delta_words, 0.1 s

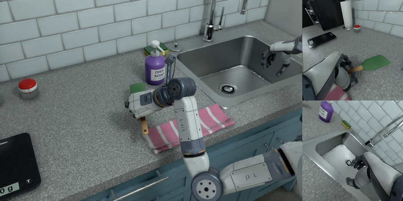R 450 571 884, -5 100 6, -61 -8 79, 40, tips 15 19 124, 21 74 126, 4 74 125, -12 75 122, -28 77 109. L -31 608 701, -5 86 50, 100 0 9, 4, tips 18 -33 107, 18 -59 109, 6 -45 63, -10 -43 56, -22 -42 51. Camera 659, 0 63 77, 100 -1 0

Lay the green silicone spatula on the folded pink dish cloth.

R right 0 open 1t500500500m500500500l500499500 L right 16 near 6 cw 8 close 4t499492495i502511493m500499499r500501500l500500500
